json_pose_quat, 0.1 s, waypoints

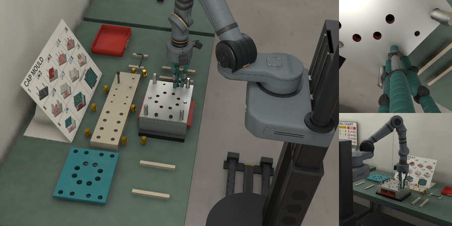R 415 -191 103, -2 0 -100, 99 -13 -2, 19. Base. Camera 275 1214 1304, 9 -71 -70, -99 -16 4
{"arm": {"position": [0.415, -0.191, 0.103], "rotation": [0.007, -0.753, -0.658, 0.007], "gripper": 0.019}, "base": [0.000, 0.000, 0.000]}

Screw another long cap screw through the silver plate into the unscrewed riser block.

{"arm": {"position": [0.416, -0.192, 0.103], "rotation": [0.003, -0.780, -0.626, 0.005], "gripper": 0.011}}
